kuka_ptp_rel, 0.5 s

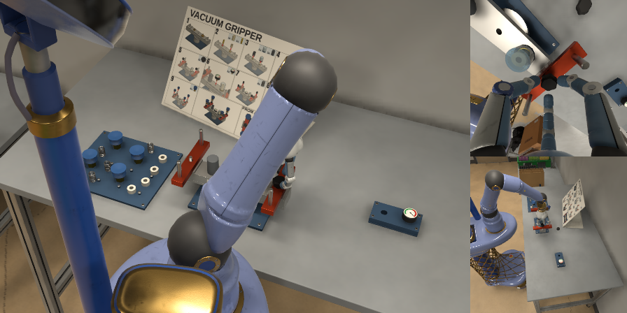R joints -113 -29 -123 122 -34 46 103, 411 -123 144, 0 0 -100, -2 -100 0, 33, tips 0 -24 147, 21 12 147, -21 12 147. Torso joints 571. Base. Camera -602 -137 1145, 73 9 -68, 13 -99 1

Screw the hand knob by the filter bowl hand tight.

PTP_REL {A1 7.77, A2 -9.17, A3 12.37, A4 -0.07, A5 -11.89, A6 6.78, A7 -45.31}
GRIP(32.3)
